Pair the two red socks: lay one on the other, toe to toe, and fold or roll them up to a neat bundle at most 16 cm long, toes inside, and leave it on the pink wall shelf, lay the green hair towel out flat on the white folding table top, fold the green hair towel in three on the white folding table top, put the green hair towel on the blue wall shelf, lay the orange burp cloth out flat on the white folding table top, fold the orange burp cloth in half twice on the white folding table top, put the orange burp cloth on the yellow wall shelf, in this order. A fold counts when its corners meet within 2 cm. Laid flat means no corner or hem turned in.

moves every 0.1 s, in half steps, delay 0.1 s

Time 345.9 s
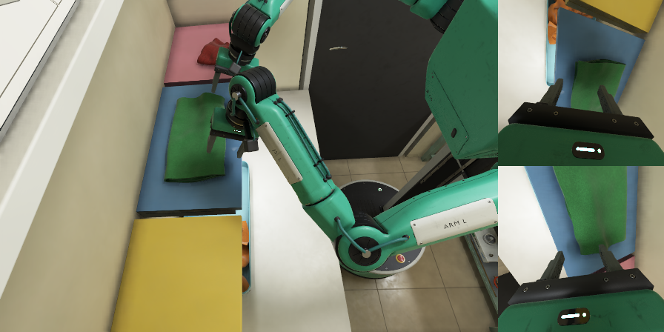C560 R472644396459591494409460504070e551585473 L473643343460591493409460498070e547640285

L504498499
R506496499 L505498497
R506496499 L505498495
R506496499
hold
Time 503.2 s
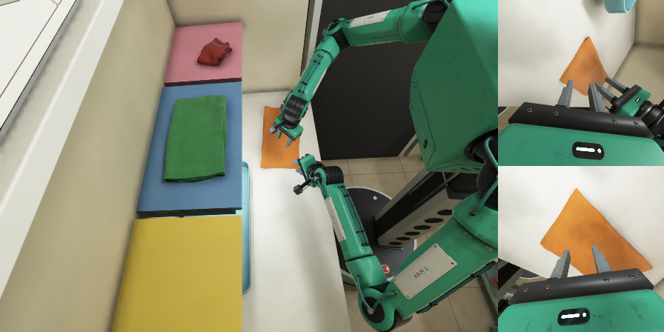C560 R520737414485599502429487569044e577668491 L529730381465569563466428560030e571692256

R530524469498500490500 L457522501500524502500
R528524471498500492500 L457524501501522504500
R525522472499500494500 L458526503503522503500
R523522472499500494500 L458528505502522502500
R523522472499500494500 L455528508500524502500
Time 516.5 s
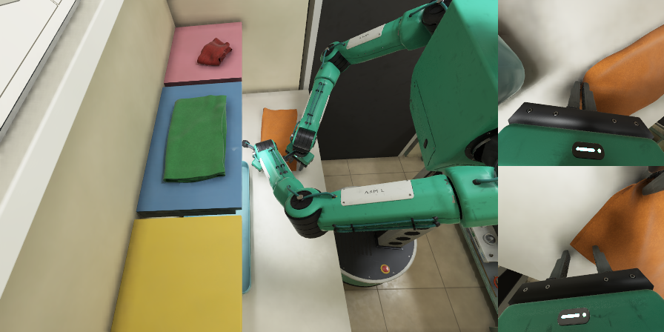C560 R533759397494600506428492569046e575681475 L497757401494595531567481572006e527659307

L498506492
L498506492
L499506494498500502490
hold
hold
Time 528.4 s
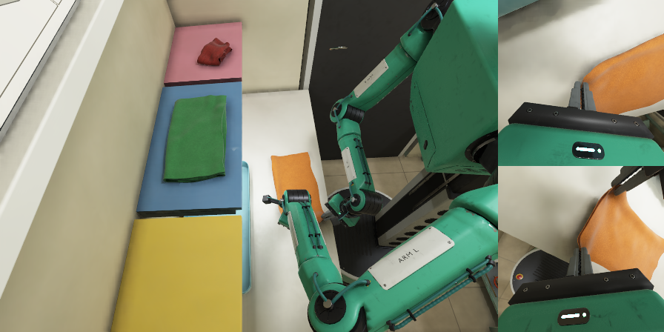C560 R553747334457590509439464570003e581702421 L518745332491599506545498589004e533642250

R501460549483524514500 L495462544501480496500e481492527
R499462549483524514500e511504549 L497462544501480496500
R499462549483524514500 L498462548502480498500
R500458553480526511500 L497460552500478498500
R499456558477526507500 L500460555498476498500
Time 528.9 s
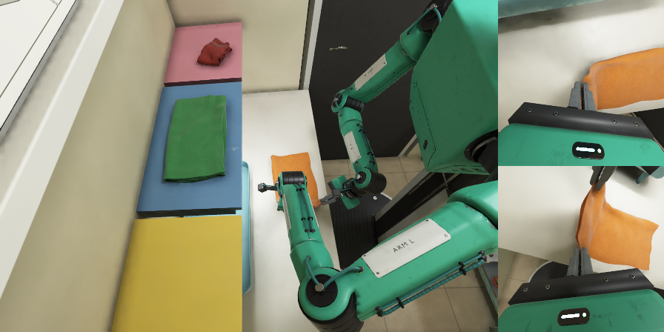C560 R552737346448585504459471587003e584703434 L516736343494600505529496596004e529640257

R495452562477526505500 L499458558498476500500
R496454564476528503500e526496564 L499458562498476500500
R498456564476528503500 L499460562498476498500
R498460564474526504500 L499466560496476499500
R499468562474526504500 L498474556496476501500e482498557
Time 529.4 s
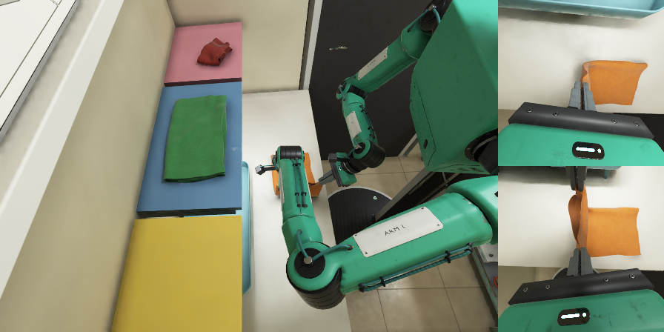C560 R551726362445584498483490598003e592703450 L515726358495600502508498600004e524640269

R497478560476526503500 L498482554498476500500
R498492554480524500500e535490556 L497492552500478500500
R499502551481520496500 L498500548500478500500
R500510547480518492500 L497508544500480502500
R498514548480518492500 L499514541500482502500
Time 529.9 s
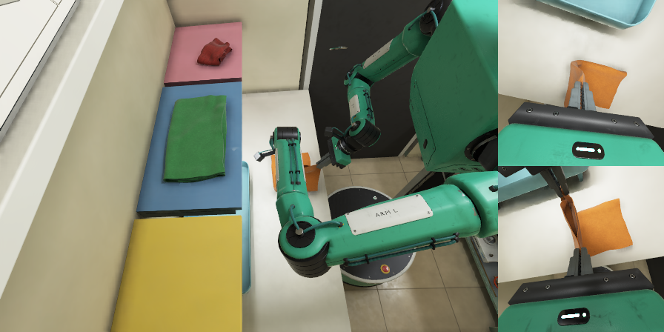C560 R550723376445583493503511599003e602701465 L514724372495600499487500599004e521641282

R500522545480518492500 L498520539500482500500
R499528543482516492500 L498526537500480500500
R499536541482516492500e535478547 L498532535500480502500e504524544
R498542539480516492500 L498538535500480502500
R500550537480518492500 L497546533500480502500
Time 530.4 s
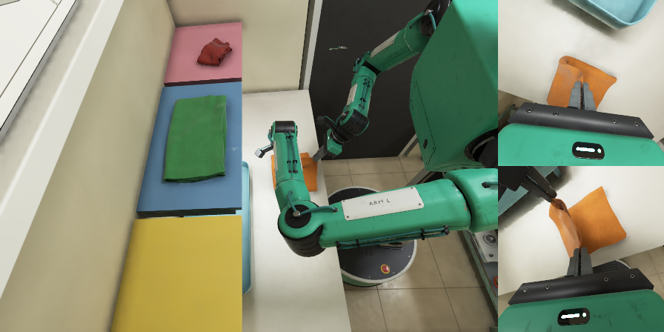C560 R548730388450585486520527594003e612697478 L513731382495600498471500596004e521647293

R502552534482516494500 L498548529500482500500
R502536520489510496500 L500530516
L501510506500496502500
R502500498
R502498498
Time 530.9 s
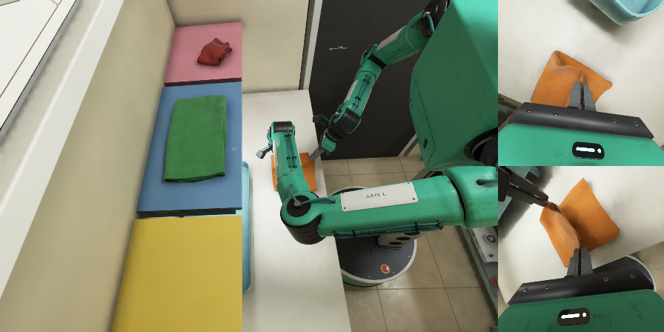C560 R548739394452586481529536589003e620694485 L513739387496600498461501592004e523653301

hold
hold
R503498497 L500498498
hold
hold
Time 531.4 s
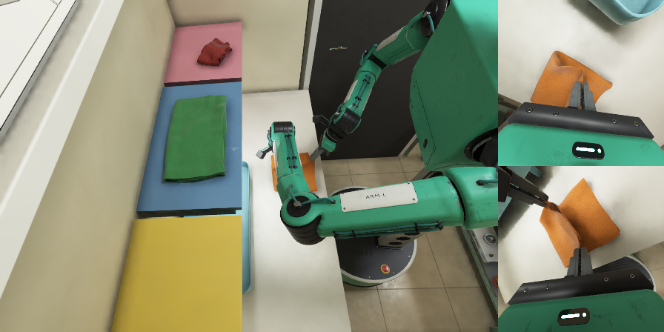C560 R548739394452586482529536589003e620694485 L513739387495600498461500592004e523653301

R503498497
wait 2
R501502512495506495500 L499502506500494500500
R499506525488510492500 L497506515498488498500
R499510533486512491500e509474533 L498508521497486497500
R500510535486512493500 L498510521497488497500
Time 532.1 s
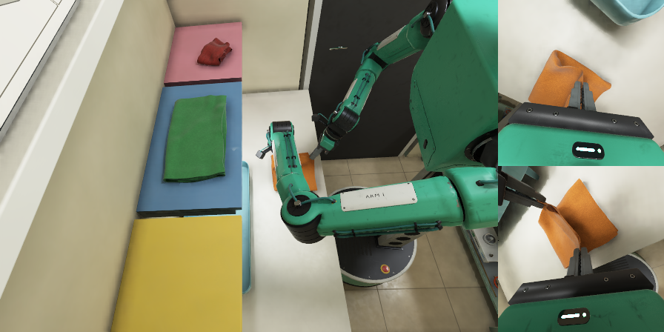C560 R548740396453586480534538586003e622692486 L512740389497600497457501590004e524654303

R500510535486512493500 L498510519497488497500
R501510533488510492500 L498508517496488499500
R502506520492506493500 L498504511498492500500
hold
hold
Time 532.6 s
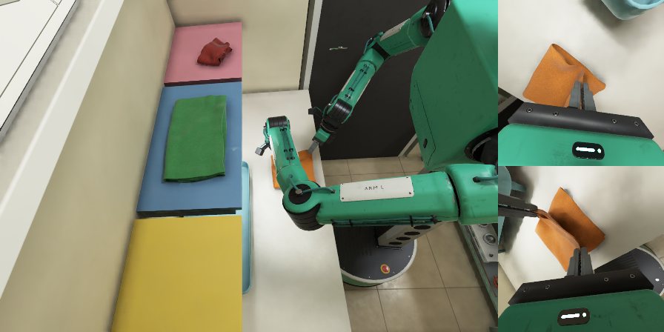C560 R547742404457587475543545578003e625686493 L512742394500600494449505586004e526657310

hold
hold
R503510512496504499500 L498506511497494495500
R502520526493508497500 L495516524493490489500e511508551
R501526531491510496500 L496520528493490485500
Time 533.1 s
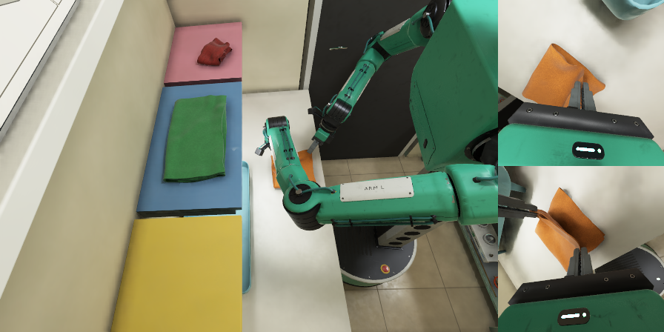C560 R547743405457586474545545577003e625686494 L511743395502600493448507585004e526657312

R501526524491508496500 L495518524493490487500
R502524516493506495500 L496516517494492491500
R503522512495504497500 L495516515493492495500
R504522507496504499500 L494514511493494497500
R504522507496504499500 L496514511493494497500
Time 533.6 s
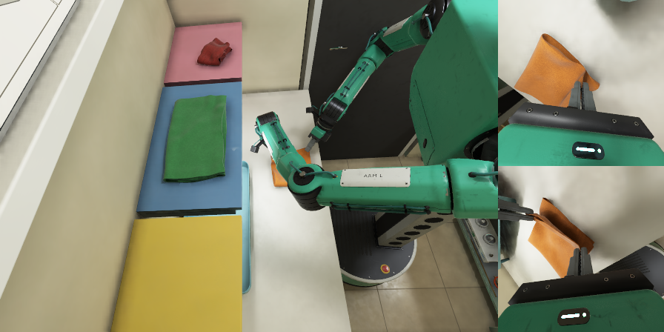C560 R546750411457586471551549571003e628684496 L510748401514598488442518580004e530660325

R503520505496504499500 L496514509493494497500
R505518503497504497500 L495512507493494497500
R504512499 L497506503
R504504499500500498500
hold
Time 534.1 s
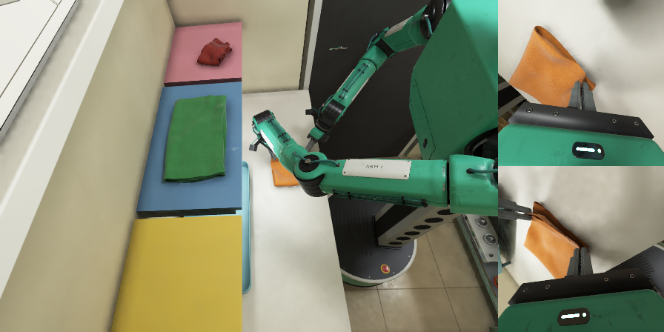C560 R546755413457585469553551567003e630684496 L510752404518597483440525576004e535662334

hold
R505502497 L498498498500498502514
R503504495 L494498501
R501504494 L495498503
R499504494 L497498507500502500510
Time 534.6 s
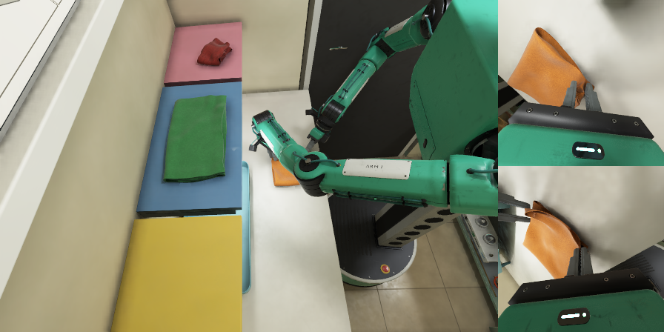C560 R546755412457585469553552567003e630684496 L509752404518597483439524575018e535662335

L497498507
L495496507500500500508
L495496505
L497496505
L498496502
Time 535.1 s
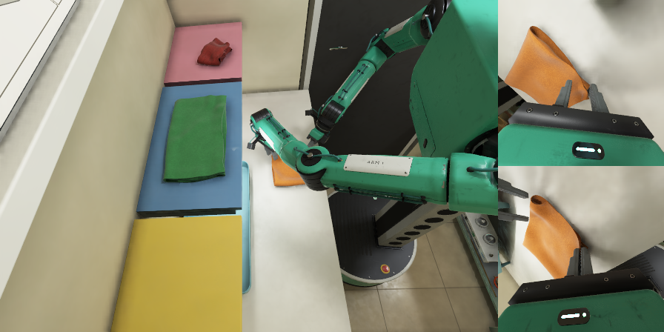C560 R546755412457585469553552567003e630685496 L508752407518597483439524576036e537662339

hold
hold
hold
hold
L502488500501488504500
L505478503504474507500
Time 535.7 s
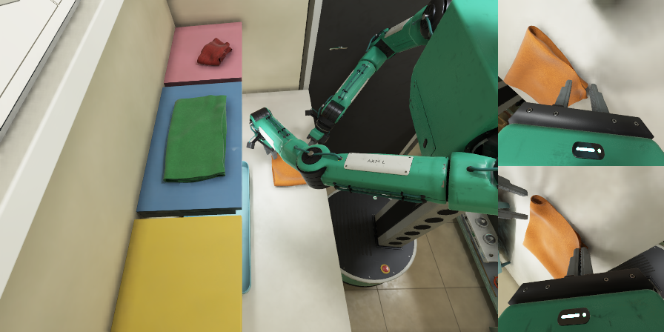C560 R546755412457585469553552567003e630685496 L507751407518597483439524575036e537661340

L506478507504468509500
L508486508504468507500e491494486
L509494512504470507500
L512500516504470507503
L514506515504468507500
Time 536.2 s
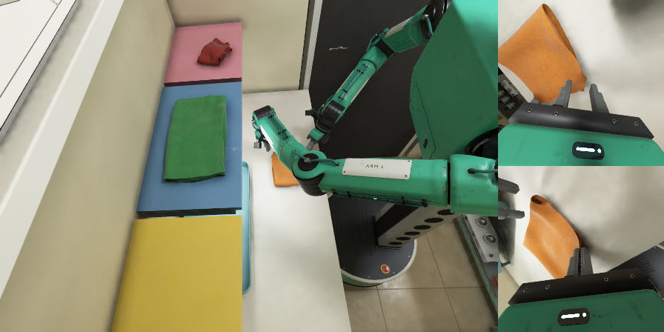C560 R546755412457585469553552567003e630685496 L508748410514599491419517556036e534660334

L513510511504470507494
L508514507503482505500
L505516503
L502516500
L502516498
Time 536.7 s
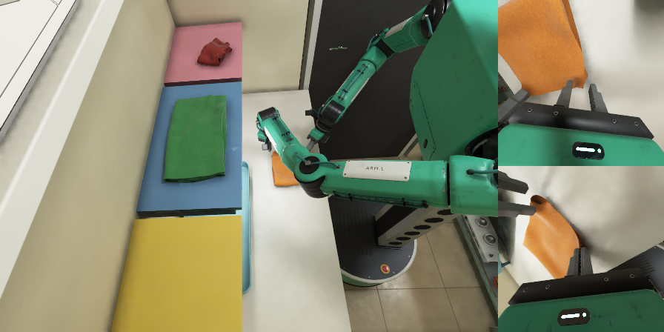C560 R546755412457585469553552567003e630685496 L510752413511599495410512542033e535663334

L502512498
hold
hold
hold
L502498500500500500494
L502500502500500500487
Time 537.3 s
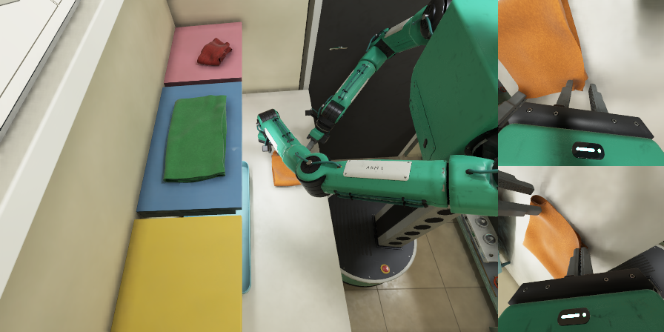C560 R546755412457585469553552567003e630685496 L510754413511599495410512542033e536664335

L502502502
hold
L502500500
L502498500500500500493
L502498498
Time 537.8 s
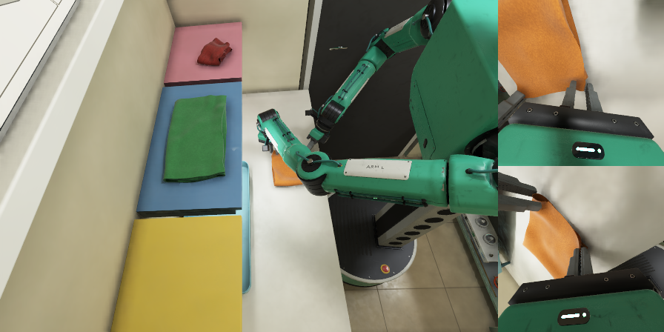C560 R546755412457585469553552567003e630685496 L510755413511599495410512542013e537665336

hold
hold
L502498498500500500494
hold
L502498498500500500504
hold
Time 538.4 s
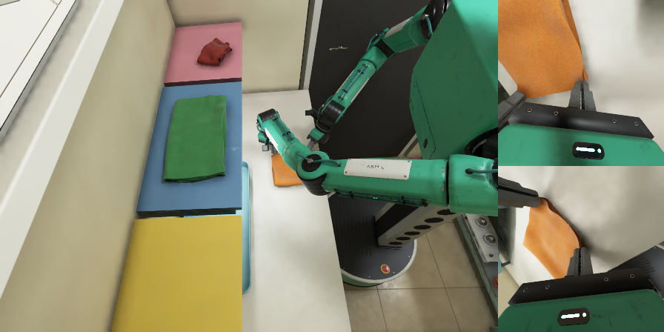C560 R546755412457585469553552567003e630685496 L510755413511599494410513542004e537665336

L502498498500500500495
hold
hold
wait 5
L499494494
R501502496 L498490492
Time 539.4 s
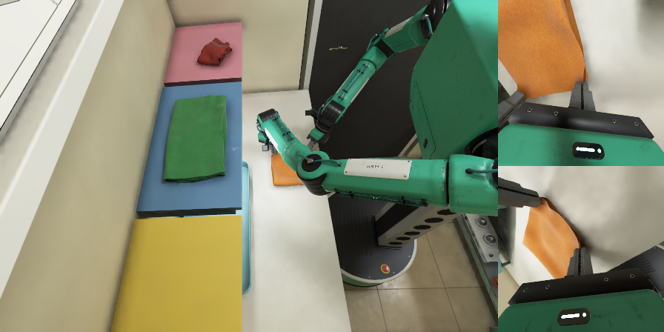C560 R546755412457585469553552567003e630685496 L510755413512599494410513542002e537665336

L497492488
R503502493 L499496488
R503502493 L497496486
R502502491 L497496486
R500502492 L497496484
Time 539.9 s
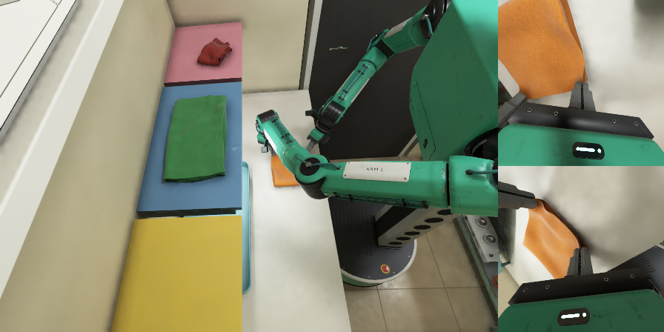C560 R546755411457585469553552567003e630685495 L509753411511599494410513542002e536664334

R500502492 L498498484
hold
L501498494
Le498494502
hold
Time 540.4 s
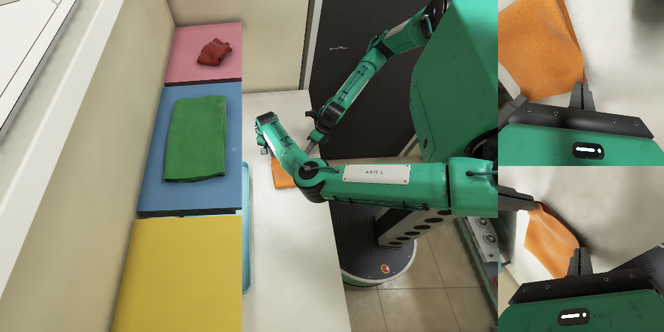C560 R546755410457585469553552567003e629686494 L509753409512599494410513542002e535664331

hold
hold
hold
R503502495 L499500496499500496500
R503502493e492500500 L498500492498502490500
R503502493 L500498490497504486500
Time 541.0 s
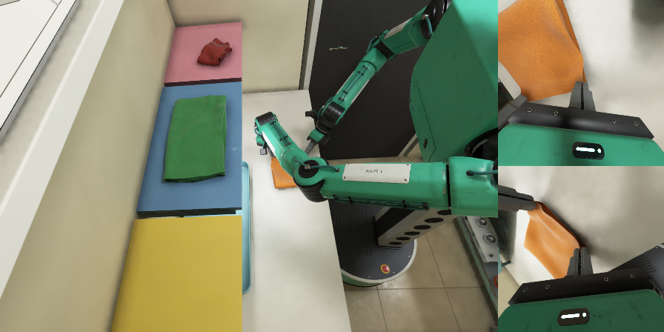C560 R546755410457585469553552567003e629686494 L509754408514599494410515542002e534664331

R503502493 L499498488497504486500
R503504493 L497498488495504487500
R503504493 L498498490495502489500
L499498494498502492500
hold
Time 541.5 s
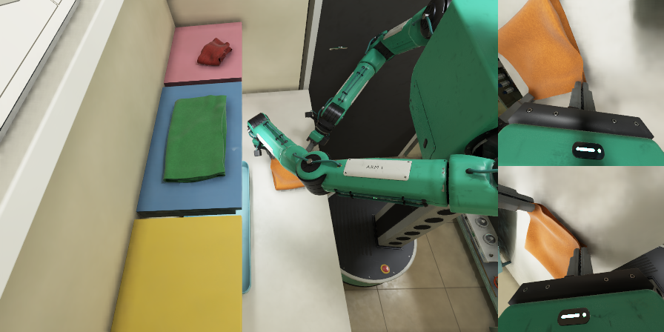C560 R545755409457585469553552567003e629686494 L508754406525596491414527543002e537664336

hold
hold
R505486485504498501500 L502480481506506507500
R506468472508494500500 L503464467511514512500
R507456459511492502500 L504454454514516515500
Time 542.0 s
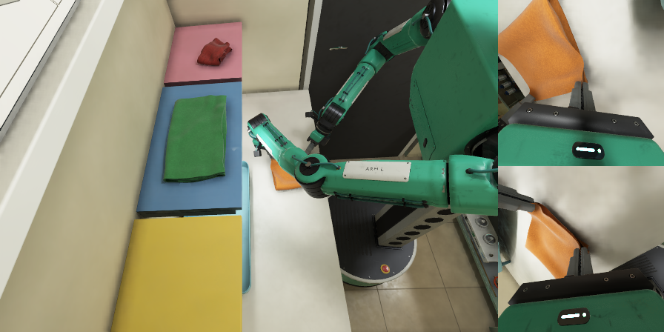C560 R545753408457585469552551568003e629686494 L509752405523597492415524547002e536664334

R507452457511492502500 L506454454513516513500e461476408
R508450455513488505500 L508452453515518511500
R508450453518482508500 L508450453517522511500
R509450449521480512500 L508448451517524511500
R509448447521480512500e462522466 L507448447516524509500
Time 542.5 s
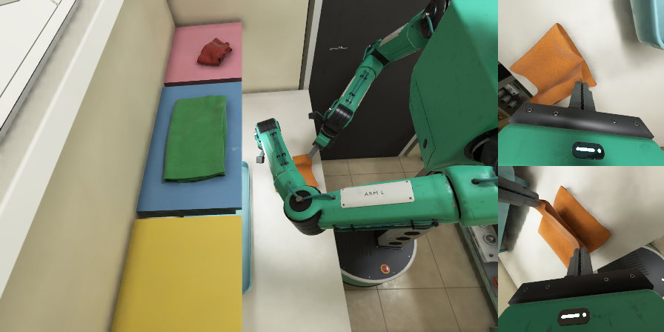C560 R547741397455586475541545579003e624691488 L510740393512599503422508563002e526659308

R510450444521480512500 L509450447516524509500
R508454445521480512500 L509454447516524509500
R509460449521482510500 L509460449514522509500
R508462451520484508500 L507464449512520510500e502476426
R508464451520484506500 L508468451512518510500
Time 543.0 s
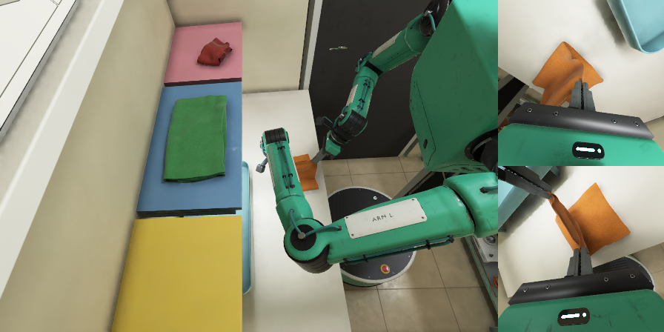C560 R549730384450585483523532592003e615698478 L512729380506599514437493577002e525653285

R508466451520482506500e448518450 L506468454512518510500
R508472453520482506500 L506472454512520508500
R509476457518484506500 L506476456512518508500
R506484474511490504500 L504484472508512507500
L504492489
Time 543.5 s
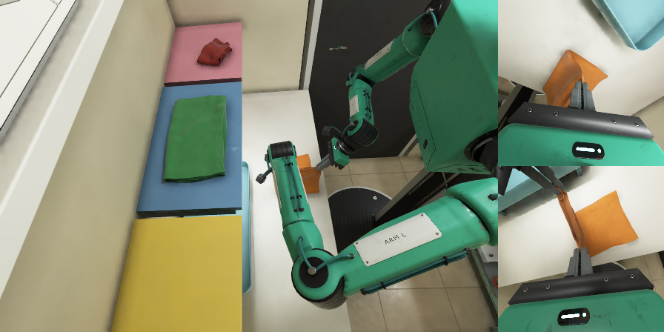C560 R550723372447584489507517598003e604702465 L514722369502597524450481584002e527649268

hold
R503500503 L501498504500500500500
hold
hold
hold
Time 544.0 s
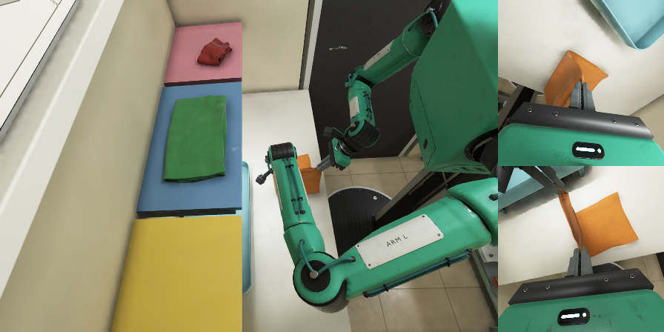C560 R550722372447584490507516598003e603703463 L514722368502597524451480585002e528648266

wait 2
L502498500
hold
R502502502 L502498502
R501512514493506497500 L499508515496494499500
R501526533485514495500 L499522531491486496500
R500534545480518492500 L497530540488482492500e485514563
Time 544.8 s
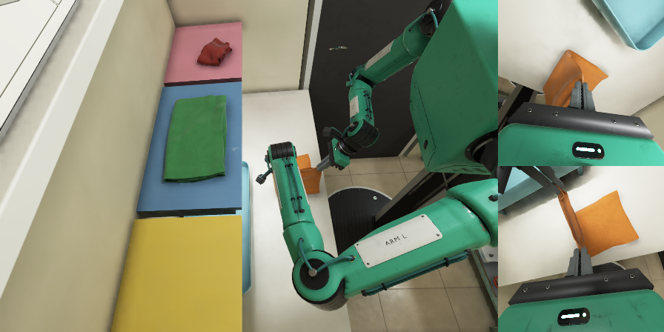C560 R550724373447584489510519598003e604702464 L514723370503597522448482584002e528649267

R501536549480516492500e539480555 L497532542488482492500
R498534548480516492500 L495532542489482494500
R498534546480518492500 L495534540489482494500
R498534546480518492500 L495534540487480495500
R498534546482518492500 L495532540487478495500
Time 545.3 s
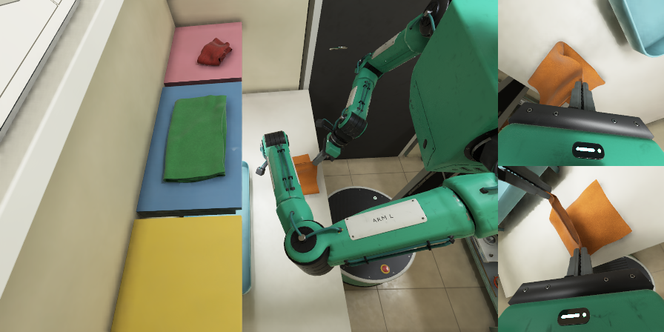C560 R548733385451585482526534590003e614698477 L512732381507599512434496575002e525653284

R498536548481518490500 L495532542487478495500
R496538548481518490500e523472540 L493536541486478493500
R497538550481518490500 L493536541486478493500
R494534548483516489500 L493534541487480495500
R499522531488510492500 L498520527491488498500
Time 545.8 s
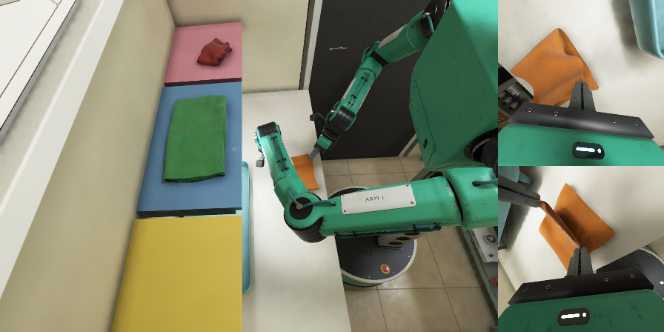C560 R547743397455586475542545579003e622692487 L510742392513599502421510561002e526659303

R501508514 L500506508496494501500
R502500502 L499498496
hold
hold
hold
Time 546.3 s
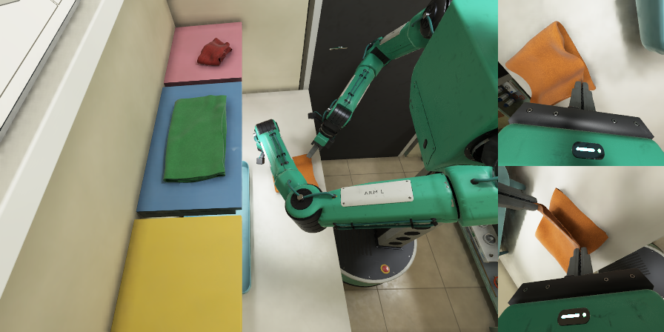C560 R546745400456586474545547576003e624690490 L510744394514599499419512557002e527661310

R502508508497504497500 L499508506498496498500
R502518516495508495500 L499516515495492495500
R502524520493508495500 L498520519492490493500
R500524520493506495500 L496520519493488495500
R502524518493504495500 L498520517492488493500
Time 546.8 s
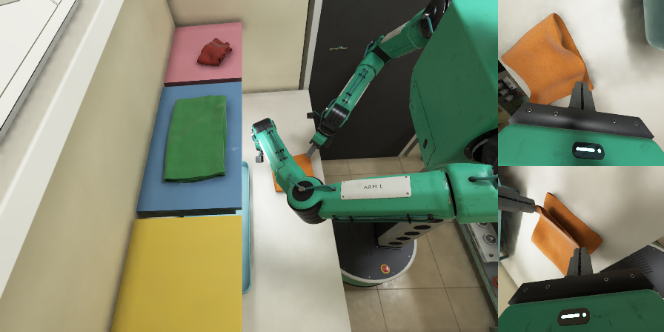C560 R546749403457586472550548572003e626689491 L509748398518598496416518552002e529662316

R502522518493502497500 L498518517492490492500
R502522516494500499500 L498518517492492492500
R500520516496498499500 L498516517492492493500
R500512510 L498510511495494497500
hold
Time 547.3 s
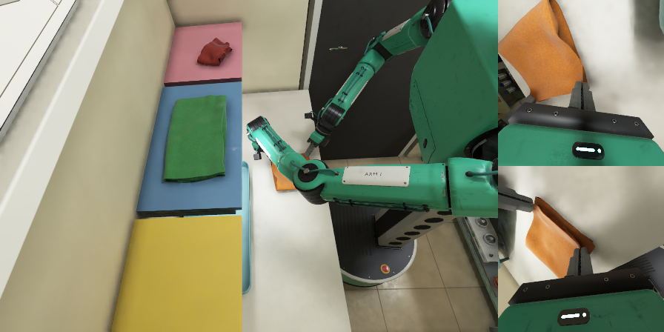C560 R545754408458585468551551569003e627687493 L508753403526596491414527543002e534665330

hold
hold
hold
R504500501
R503500503 L500498500500500500500
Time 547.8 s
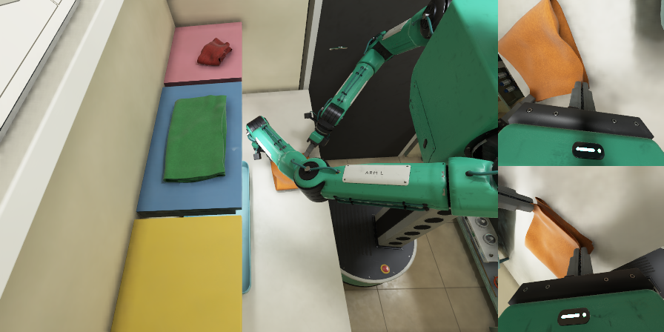C560 R545755408458585468551551569003e627686494 L508753403526596491414527542002e535665331

R499502506498500498500 L500500502
R498502509496500499500 L499500504500500498500
R498502509 L499502506
R497502507498500500500 L499502506
L500500502500500500500
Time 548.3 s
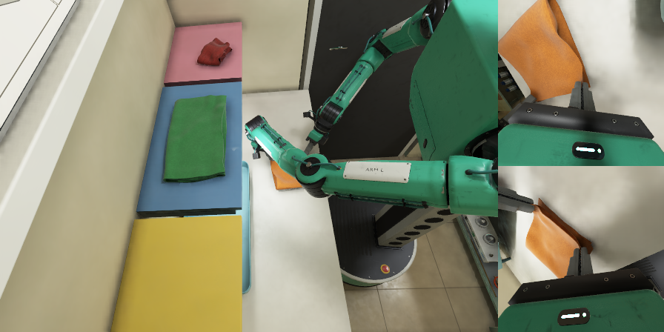C560 R544755409458584466551553568003e627685495 L508754404528596491414529542002e536665335

hold
hold
hold
R502498498500500500515 L500498498500500500514
R502496498500500500513 L496498501500500500515
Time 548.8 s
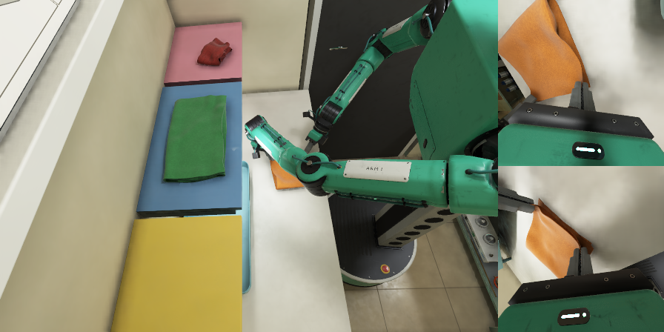C560 R544755410458584465551553568003e627685496 L508754404528596491414529542002e537665336

R502492498 L494496501
R502490498500500500507 L495494503500500500509
R506490501 L494492501
R509492504502500500509 L495492503500500502506
R511494506 L494492501
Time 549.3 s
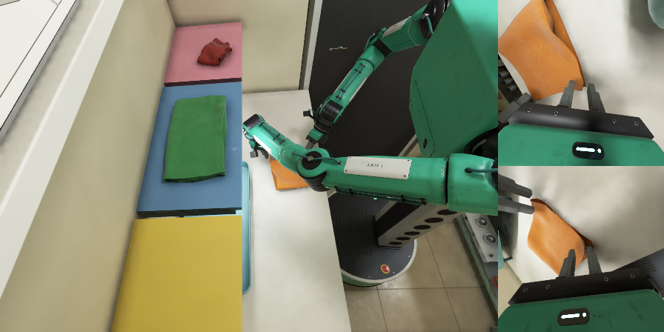C560 R545754410458584465551553568026e627684496 L506753405528595491414530542032e538664339

R511494506500500500500 L494490501500500500504
R514490507 L496486501
R514486507500500500504 L498482500
R511480506 L502474498
R507476503e495484513 L503470495500500500504e482484485
